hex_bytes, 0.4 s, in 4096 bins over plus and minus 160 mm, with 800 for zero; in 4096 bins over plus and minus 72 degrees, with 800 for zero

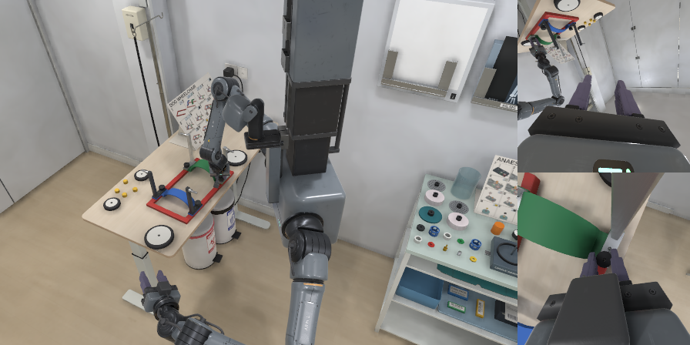R -199 1290 1446, -3 87 50, 100 0 7, 27. L -334 1008 671, -50 16 85, -80 -45 -39, 44. Base. Camera 2228, 0 66 75, 100 1 0

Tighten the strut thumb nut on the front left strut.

80080D8015D8807BBFC08800800800800800800887800800800
